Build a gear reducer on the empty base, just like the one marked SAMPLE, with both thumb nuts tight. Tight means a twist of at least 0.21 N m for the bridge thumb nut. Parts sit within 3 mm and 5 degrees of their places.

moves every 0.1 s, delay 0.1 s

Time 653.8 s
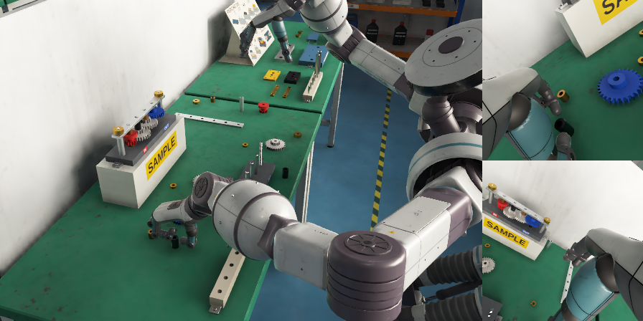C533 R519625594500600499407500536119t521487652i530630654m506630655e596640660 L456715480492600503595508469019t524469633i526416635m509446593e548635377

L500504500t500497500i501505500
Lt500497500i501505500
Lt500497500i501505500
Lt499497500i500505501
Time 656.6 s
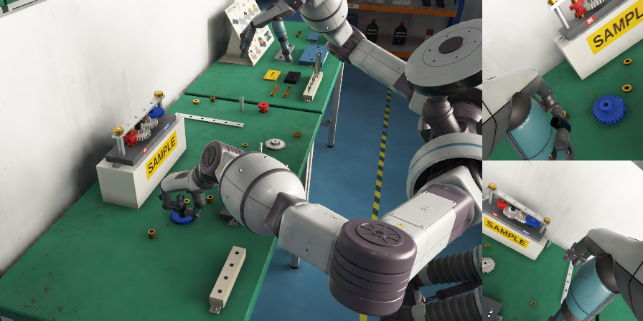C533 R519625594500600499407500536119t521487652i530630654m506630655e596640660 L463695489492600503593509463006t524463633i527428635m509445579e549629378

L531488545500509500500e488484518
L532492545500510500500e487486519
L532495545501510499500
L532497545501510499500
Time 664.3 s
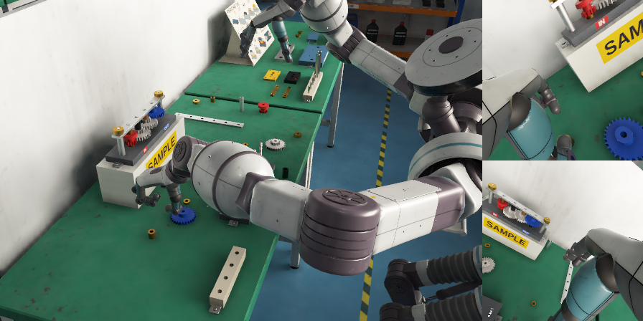C533 R519625595500600499407500536119t521487652i530630654m506630655e596640660 L443700493494600503594507466025t524473633i525411635m509446592e539624391

L489527490
L496522495
L499515499
L500510500
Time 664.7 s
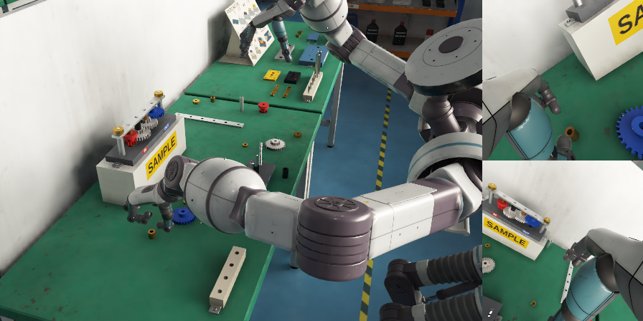C533 R519625595500600499407500536119t521487652i530630654m506630655e596640660 L439711489493600503595508469025t524473633i525411635m509446592e537628391

L500505500
hold
hold
hold
hold
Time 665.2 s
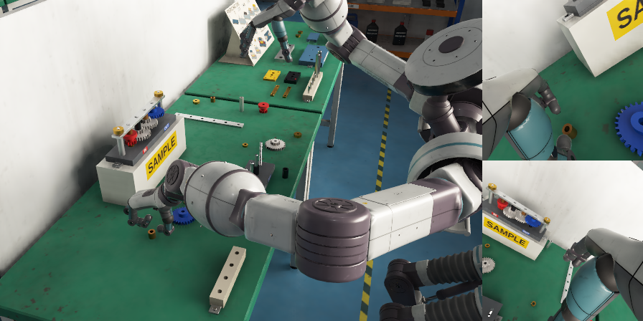C533 R519625594500600499407500536119t521487652i530630654m506630655e596640660 L439712489492600503595508469025t524473633i525411635m509446592e537628391

L500506501t500498500i500502500
L500512501t500495500i501505500
L500516500
L499514500500499500500t500496500i501505500
L500511500i500505500
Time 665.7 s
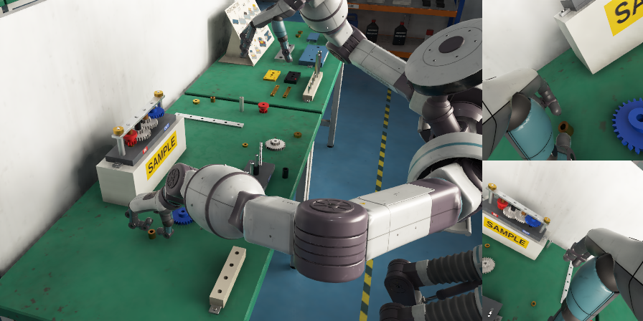C533 R519625594500600499407500536119t521487652i530630654m506630655e596640660 L439715489492600503595508469019t524469633i526415635m509446592e536629392

L500507500i500505500
Lt500498500i500505500
Lt500497500i501505500
Lt500496500i501505500
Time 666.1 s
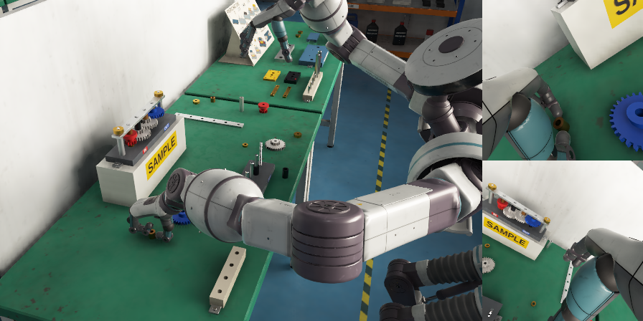C533 R519625594500600499407500536119t521487652i530630654m506630655e596640660 L439719489492600503595508469014t524467633i526421635m509446592e535630392

Lt500496500i501505500
Lt500496500i500505500
Lt500499500i499500500
Lt500500499i500501499
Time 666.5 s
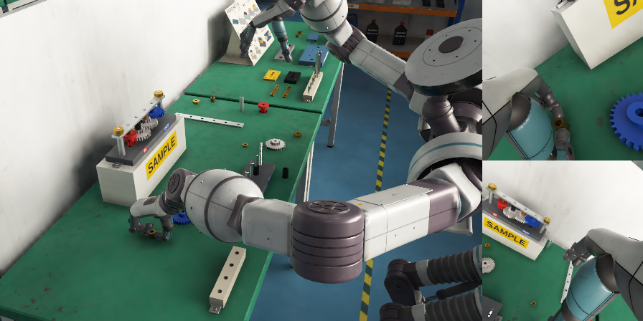C533 R519625594500600499407500536119t521487652i530630654m506630655e596640660 L439719489492600503595508469007t524463634i527426636m509446592e535630392

Lt501498498i501503498m500500497
L500497500t500496498i501505498m500501496
L500493500
L500488500t500494498i501506498m500500496
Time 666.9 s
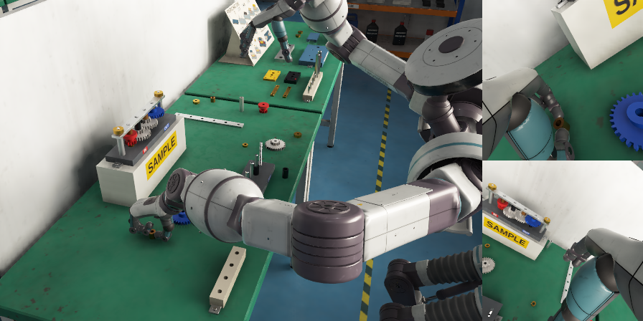C533 R519625594500600499407500536119t521487652i530630654m506630655e596640660 L439719489492600503595508469006t524463633i527427635m509446590e535630392

L500486500m500500496
L500486500m500500496
L500489500m500500496
L500493500m500500496
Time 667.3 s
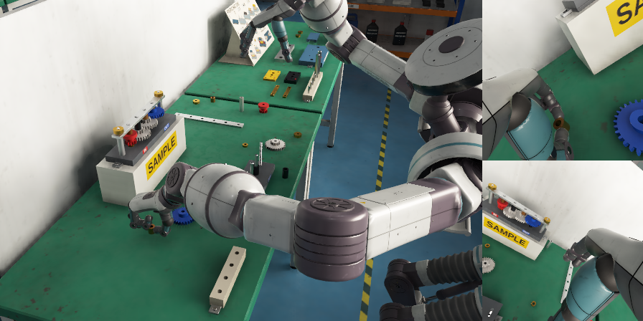C533 R519625594500600499407500536119t521487652i530630654m506630655e596640660 L439713489492600503595508469005t524462633i527428635m509446585e537628392

hold
Lm500499497
hold
hold
L506493505500501500500m500499498
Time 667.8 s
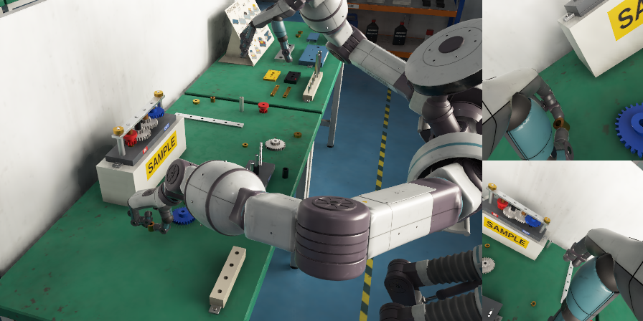C533 R519625594500600499407500536119t521487652i530630654m506630655e596640660 L439712489492600503595508469006t524462633i527428635m509445580e537628392

L513487511500503500500e503498497
L523483519500504500500
L530484524500506500500
L536485530500507500500
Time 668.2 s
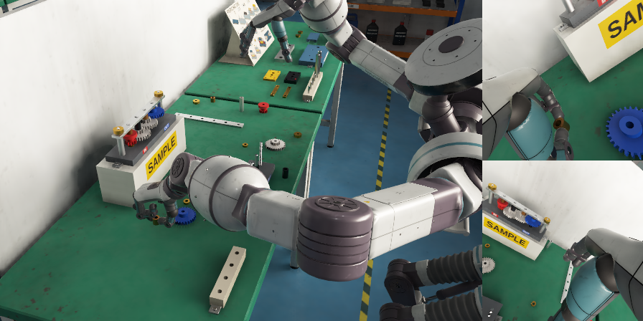C533 R519625594500600499407500536119t521487652i530630654m506630655e596640660 L444708493492600503594508467006t524462633i527428635m509444578e538627391

L539486533500508499500
L540488534500509499500
L540487534501510499500e500493504
L540488534501511499500e499493505
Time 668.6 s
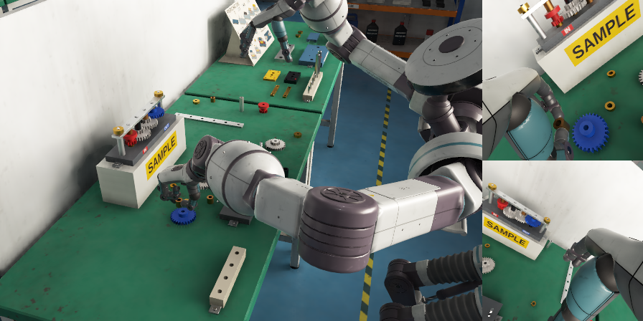C533 R519625594500600499407500536119t521487652i530630654m506630655e596640660 L459702506493600504590508457006t524462633i527428635m509444578e538623392

L541488533501511499500e498493507
L541487534501510499500e497489510
L541487534501510499500e496489512
L540488534500510500500
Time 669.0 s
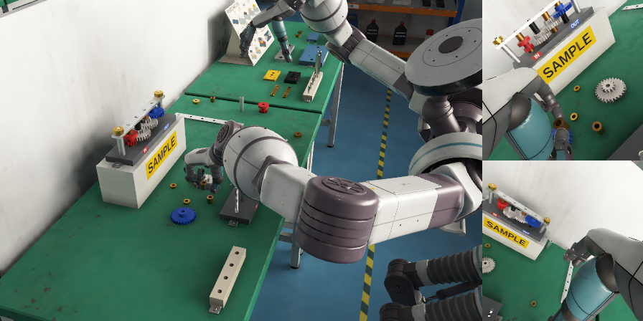C533 R519625594500600499407500536119t521487652i530630654m506630655e596640660 L475697519494600506583508444006t524462633i527428635m509444578e538619395

L540488534500510500500
L540489534501510499500
L540489533501509499500
L536491530501508499500e494490517
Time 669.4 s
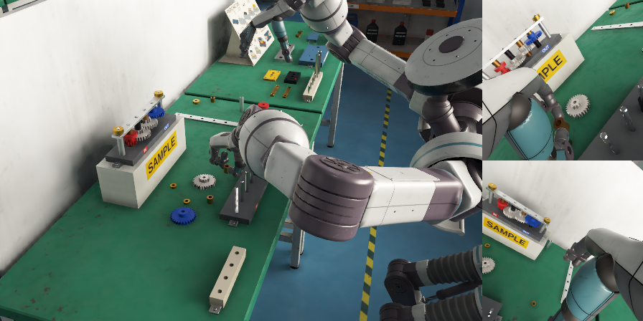C533 R519625595500600499407500536119t521487652i530630654m506630655e596640660 L494692535495600507573509432006t524462633i527428635m509444578e535612403

L531494526501506499500
L523499519501504499500
L516501514500503499500
L510504508
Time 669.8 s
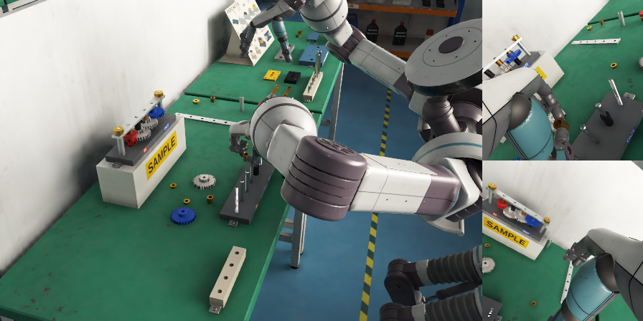C533 R519625595500600499407500536119t521487652i530630654m506630655e596640660 L505690544495600508568509427006t524462633i527428635m509444578e533609409

L506504505
L503503502501500500500
Lt502495499
hold
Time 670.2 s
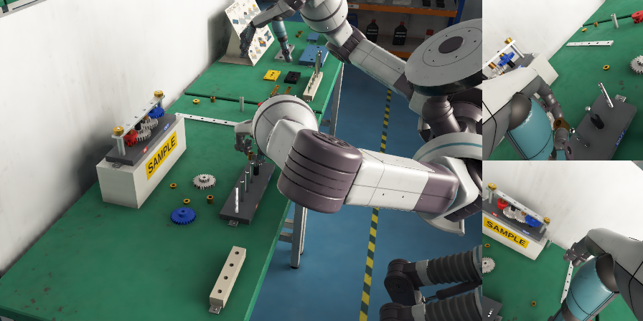C533 R519625595500600499407500536119t521487652i530630654m506630655e596640660 L507691546496600508567508426006t524462633i527428635m509444578e532608410

hold
hold
L501504502
L502507503
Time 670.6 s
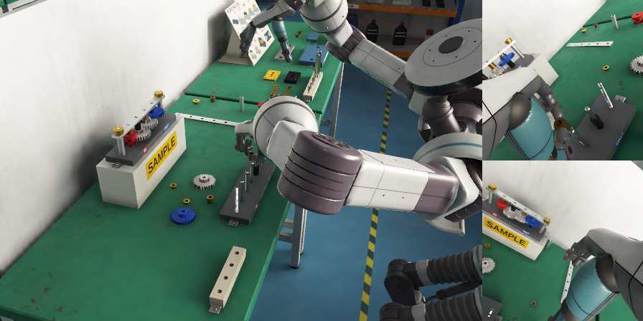C533 R519625594500600499407500536119t521487652i530630654m506630655e596640660 L507691546496600508567509426007t525463633i527428635m509444578e532609410

L502508503
L501505502
L501504501
L500504500
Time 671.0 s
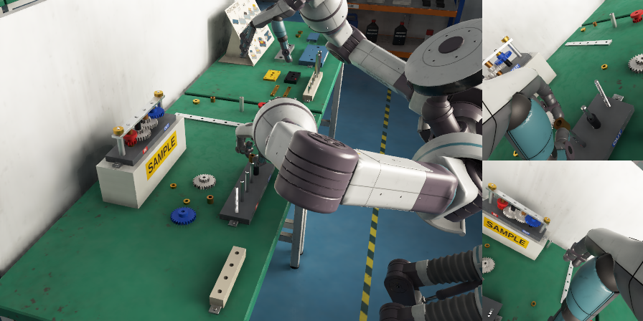C533 R519625595500600499407500536119t521487652i530630654m506630655e596640660 L508693547496600508567509426007t525463633i527428635m509444578e531609412

L500505500
L500505500
L500505500
L500504500
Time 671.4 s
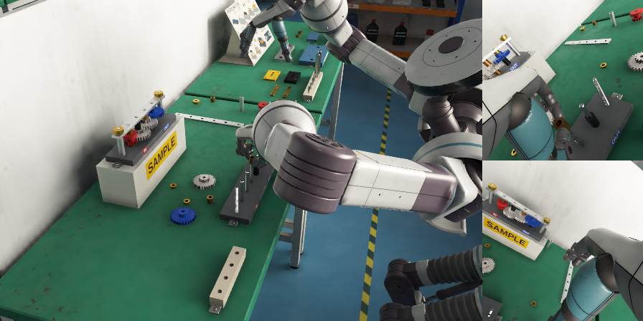C533 R519625594500600499407500536119t521487652i530630654m506630655e596640660 L508695547496600508567509426007t525463633i527428635m509444578e531610412

hold
L500500500499501500500
hold
L500500500500500500500
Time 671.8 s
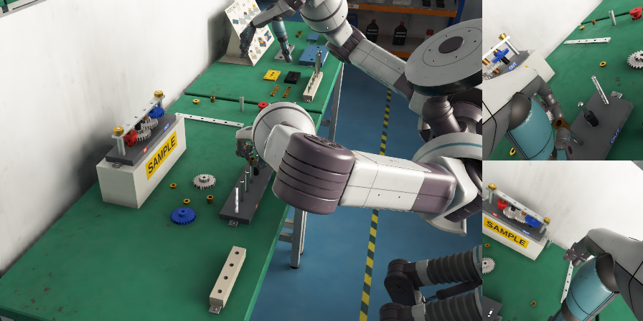C533 R519625594500600499407500536119t521487652i530630654m506630655e596640660 L508696547496600508567509426007t525463633i527428635m509444578e530610412

hold
hold
hold
L500507500
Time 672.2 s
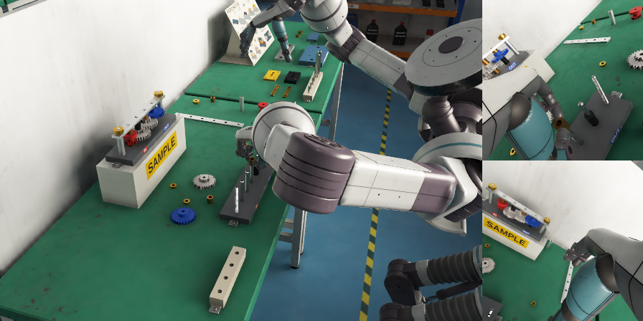C533 R519625594500600499407500536119t521487652i530630654m506630655e596640660 L508696547496600508567509426007t525463633i527428635m509444578e530610412

L500516500
L500526500e491515503
L499529500e490518503
L500527500e491516503
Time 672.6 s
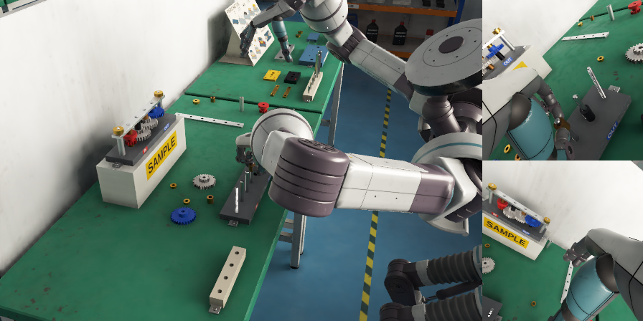C533 R519625595500600499407500536119t521487652i530630654m506630655e596640660 L508705547496600508567508426007t525463633i527428635m509444578e527615413

L500521500e493513503
L501514500
L501510499
L500506500
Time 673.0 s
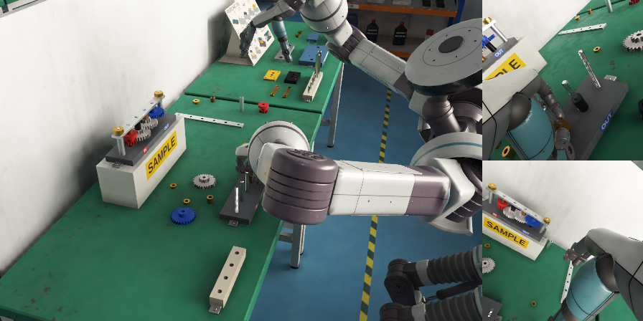C533 R519625594500600499407500536119t521487652i530630654m506630655e596640660 L508712547496600508567509426007t525463633i527428635m509444578e525619414

L500505500
L500503500
hold
L500500500
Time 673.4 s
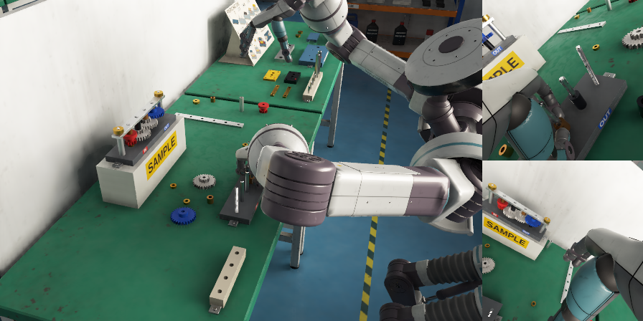C533 R519625594500600499407500536119t521487652i530630654m506630655e596640660 L508713547496600508567508426007t525463633i527428635m509444578e525620414

hold
hold
L500501500t500497499i500503499
Lt501500500i500501500
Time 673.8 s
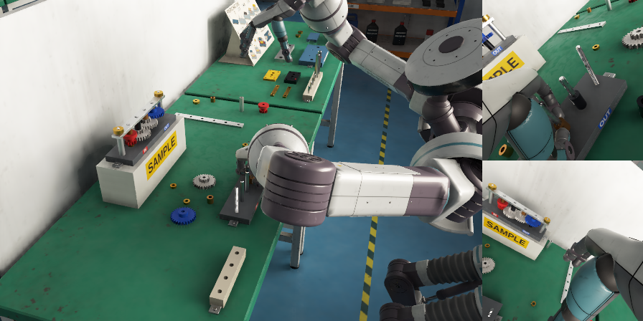C533 R519625594500600499407500536119t521487652i530630654m506630655e596640660 L508713547496600508567509426007t525463633i527428635m509444578e525620414

Lt500501500i500499500
L500498500t500501500
L500494500t500501500i500499500
L500487500t500502500i500499500
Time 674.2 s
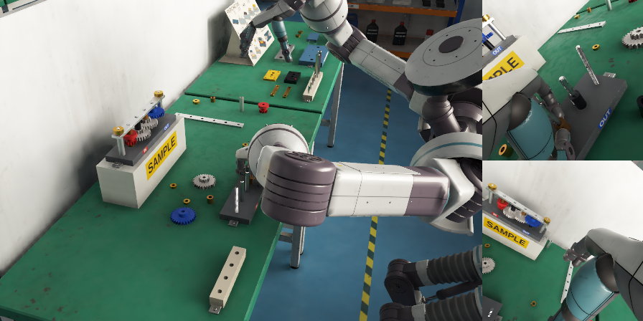C533 R519625594500600499407500536119t521487652i530630654m506630655e596640660 L508713547496600508567508426009t525464634i527426636m509444578e525620415

L500475500t500505499i500495499m500500501
L500464500500499500500t500508501i499489499m500501506
L495455498500497500500t499509501i498487500m500501507e514477493
L487455495499496500500t499505500m500500507e514480492
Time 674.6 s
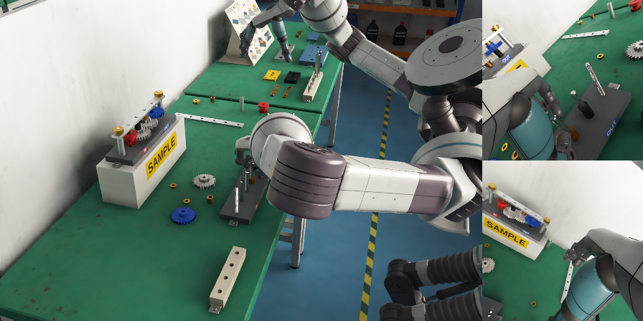C533 R519625594500600499407500536119t521487652i530630654m506630655e596640660 L508702547496600508567509427019t525471634i526419635m509445582e528614413

L472469488499494499500t499501499m499500508
L459488483499492499500t500498499m499500507
L452505480499490499500m500501506
L452514481499489500500
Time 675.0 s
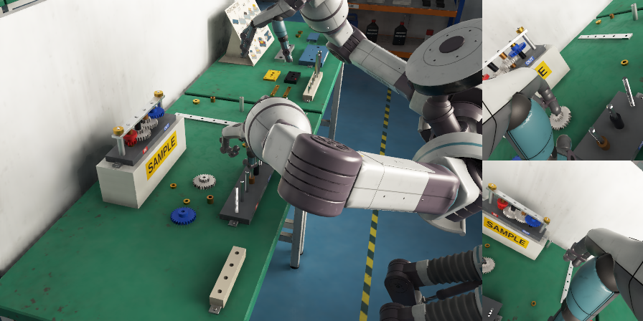C533 R519625594500600499407500536119t521487652i530630654m506630655e596640660 L496692542496600507574507433024t524473633i525412635m508445591e532610410

L454521481498489500500m500500501
L455523482498489501500
L456525482499489501500e491516503
L457526482499489501500
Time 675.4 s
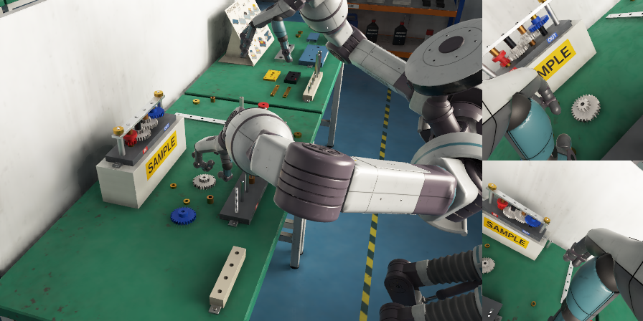C533 R519625594500600499407500536119t521487652i530630654m506630655e596640660 L477700534496600504583506445023t524472633i525412635m508446593e530613410

L461525484499491500500
L468522487499493500500
L477518491500495501500
L485515494500497501500
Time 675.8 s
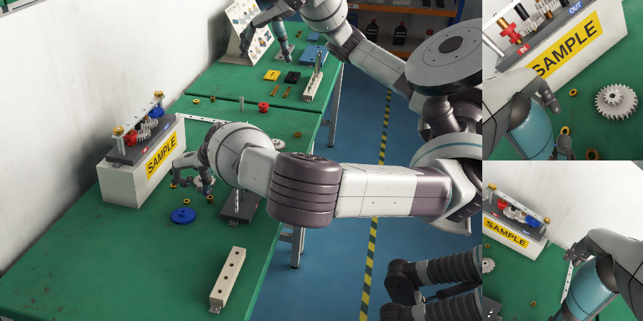C533 R519625594500600500407500536119t521487652i530630654m506630655e596640660 L463709528496600502589504455023t524472633i525412635m508446593e527618411

L491511496
L496508498
L498504499500499501500
hold
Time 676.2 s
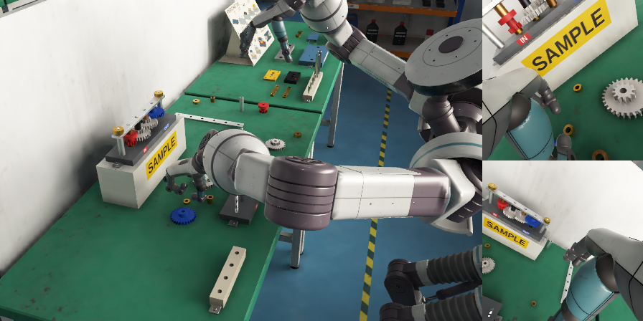C533 R519625594500600499407500536119t521487652i530630654m506630655e596640660 L460714527496600503590505457023t524472633i525412635m508446593e526621412

hold
hold
L500505500t500497500i501504500
L500511500t500495500i501505500
L500514500i501505500
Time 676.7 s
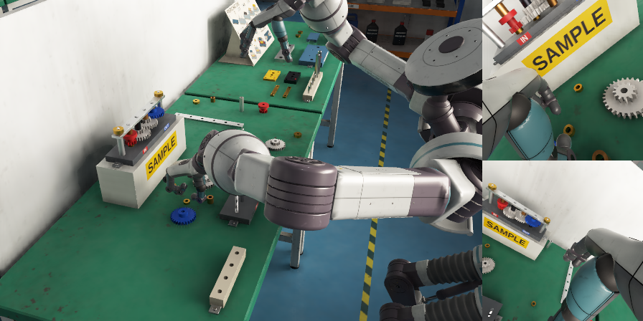C533 R519625594500600499407500536119t521487652i530630654m506630655e596640660 L459714527495600502590506457022t524472633i525413635m508446593e526621412

L500512500i500505500
L500509500t500498500i500505500
L500506500i500505500
Lt500498500i501505500
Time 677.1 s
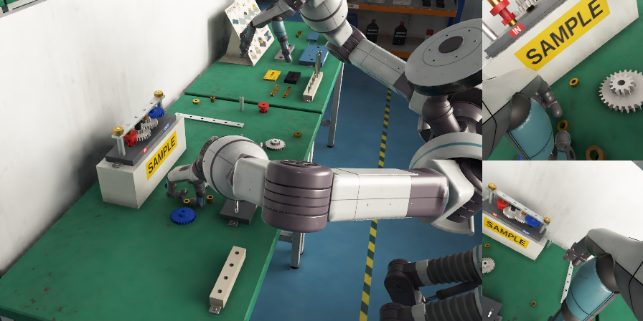C533 R519625594500600499407500536119t521487652i530630654m506630655e596640660 L459719527495600502590505457014t524467633i526419635m508446593e524623413

Lt500497500i501505500
Lt500496500i501505500
Lt499496500i500505500
Li500505500
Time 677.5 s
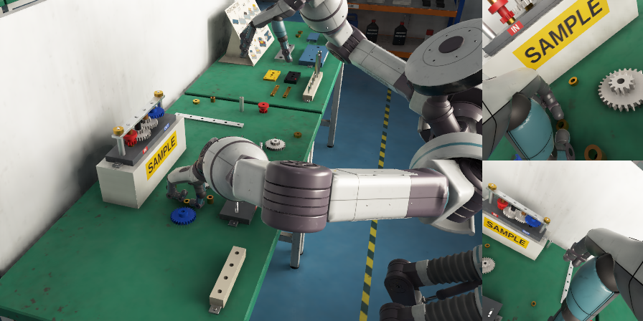C533 R519625594500600499407500536119t521487652i530630654m506630655e596640660 L459720527495600502590505457008t524464633i527425636m508446593e524623413

Lt500498499i500503498
Lt502492496i502508495m500500497
L500501500t502485493i503514491m500501496
Lt502485493
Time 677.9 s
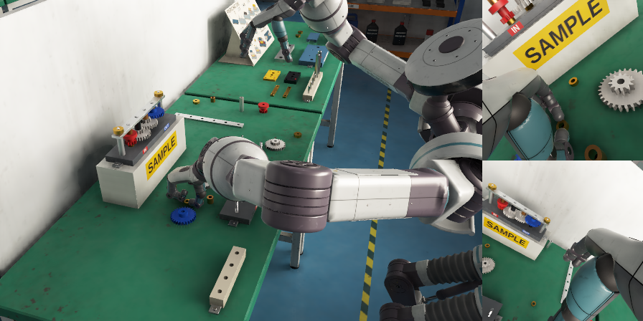C533 R519625594500600499407500536119t521487652i530630654m506630655e596640660 L459719527495600502590506457005t524462633i527428635m508445591e524623413

Lt502483492i503516492m500500496
L500498500m500500496
L500496500m500500496
L500493500t502483492m500500496
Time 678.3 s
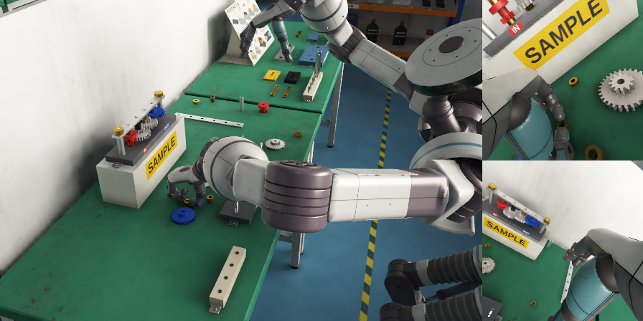C533 R519625594500600499407500536119t521487652i530630654m506630655e596640660 L459719527495600502590505457005t524462633i529428635m508446587e524623413

L500491500
L500489500t504483492m500500496
L500490500
L500491500m500499497
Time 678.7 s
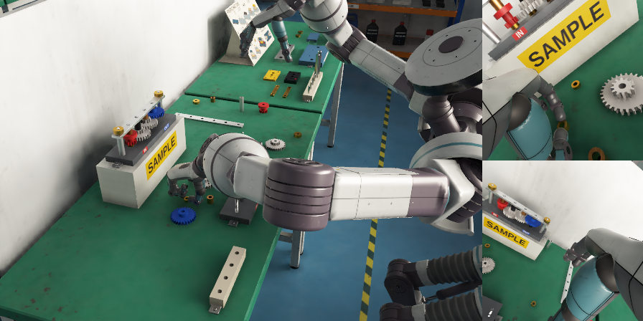C533 R519625594500600499407500536119t521487652i530630654m506630655e596640660 L459716527495600502590505457004t523461633i530429635m508446582e525622413

L500493500
hold
hold
hold
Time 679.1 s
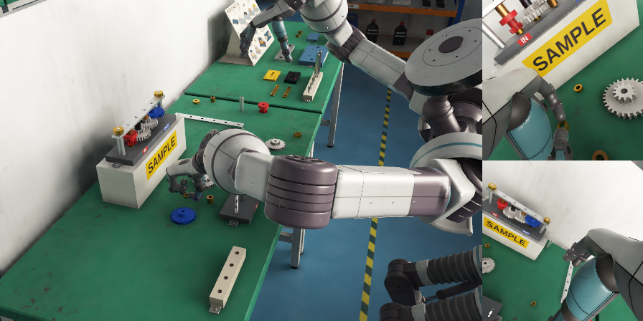C533 R519625594500600499407500536119t521487652i530630654m506630655e596640660 L459713527495600502590506457005t523462633i530429636m508445580e526620412

L502490500500501500500e502498498
L506478500e506493494
L515468499500503500500t505482492m500499499e511489488
L525466498500504500500e514488484
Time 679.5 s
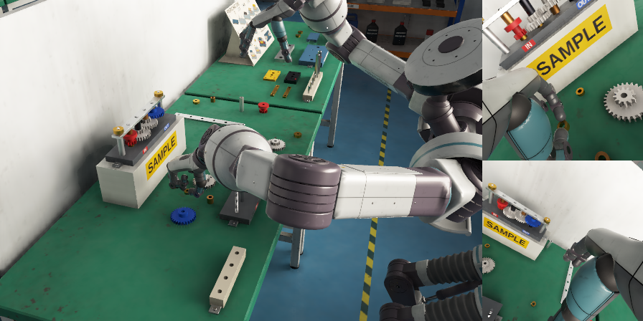C533 R519625594500600499407500536119t521487652i530630654m506630655e596640660 L461708527495600503590506456005t523461633i530429636m508445579e527619411

L536468497500506500500
L544473496500508500500
L550479495500509500500
L550483495500509500500
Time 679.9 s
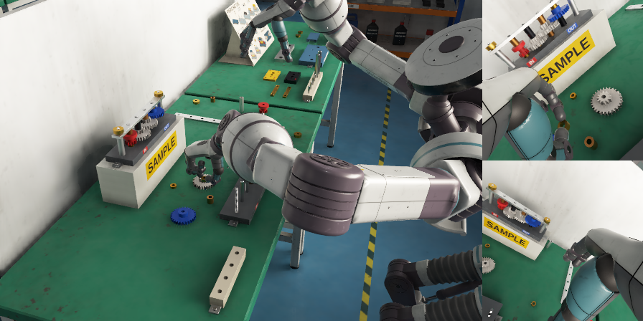C533 R519625594500600499407500536119t521487652i530630654m506630655e596640660 L476696525494600503585507448005t524461634i530428636m508444579e533615404

L546487496500508500500
L540491497500506500500e512502484
L531497497500504499500e508504488
L523501498499503499500t505483491e505502492
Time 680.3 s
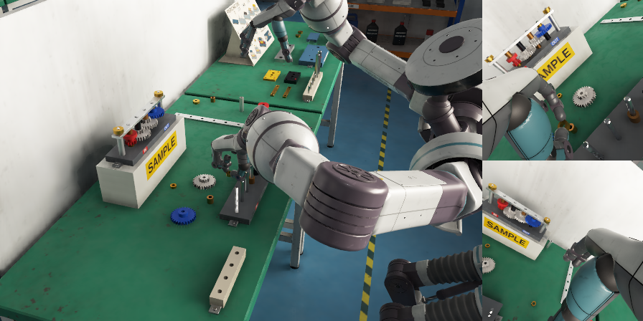C533 R519625594500600499407500536119t521487652i530630654m506630655e596640660 L493691524493600504580508440005t524461634i530428636m508444579e540614395

L514504499499502499500e502502496
L508505500e500502498
L503503500500501499500
hold
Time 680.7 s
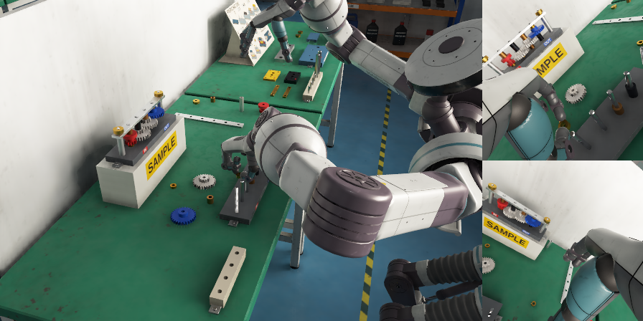C533 R519625595500600499407500536119t521487652i530630654m506630655e596640660 L499692523494600504578507438005t526461634i530428636m508444579e541615393

hold
hold
L503503499500500501500
L506506498
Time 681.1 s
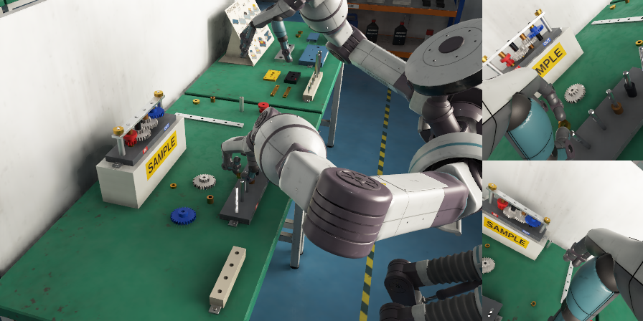C533 R519625594500600499407500536119t521487652i530630654m506630655e596640660 L499692523494600504578507438005t526461634i530428636m508444579e541615393

L505506498500499501500
L502504499
L501504500
L501504500499500500500
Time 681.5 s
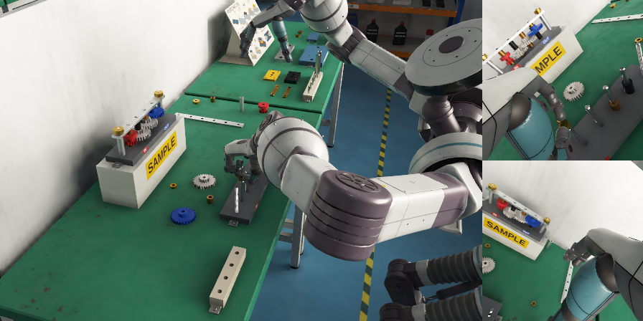C533 R519625594500600499407500536119t521487652i530630654m506630655e596640660 L500694523493600504579508439005t526461634i530428636m508444579e541616392

L500504500
L500504500
L500505500
L500504500
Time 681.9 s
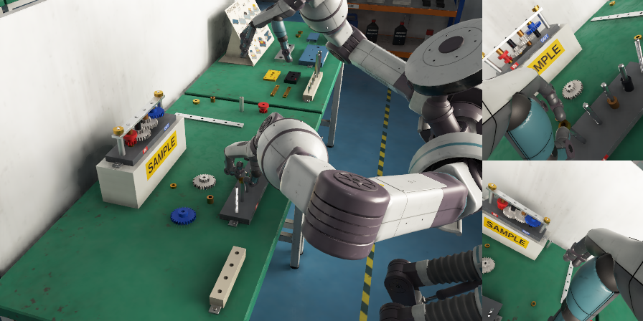C533 R519625595500600499407500536119t521487652i530630654m506630655e596640660 L500696523493600503579507439005t526461634i530428636m508444579e541616393

hold
hold
hold
L500507500
L500516501t504482491
